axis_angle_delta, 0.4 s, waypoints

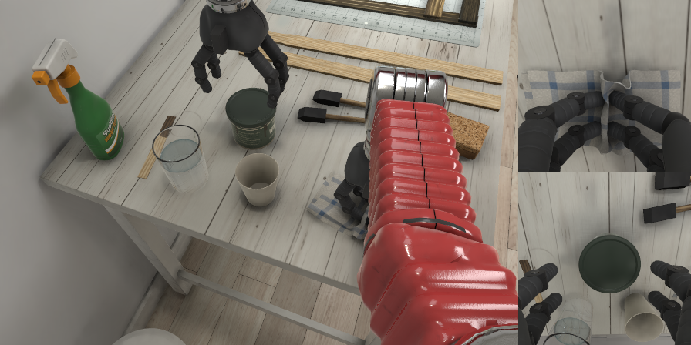R 727 -217 123, 0 0 -100, -100 0 0, 97, tips 18 -57 147, 18 56 147, -18 57 147, -18 -57 147. L 484 -125 13, 0 0 -100, -98 18 0, 2, tips 18 11 143, 18 -7 141, -18 -9 142, -18 9 142. Camera 495 198 561, 27 -50 -82, -93 -37 -8

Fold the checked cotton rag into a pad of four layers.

right position: 0.0 0.0 0.0; gripper: 9.7; thumb: 0.0 0.0 0.0; index: 0.0 0.0 0.0; middle: 0.0 0.0 0.0; ring: 0.0 0.0 0.0
left position: 0.0 0.0 0.0; gripper: 2.7; thumb: 0.0 1.1 0.4; index: 0.0 -1.5 0.5; middle: 0.0 -1.3 0.4; ring: 0.0 1.3 0.4
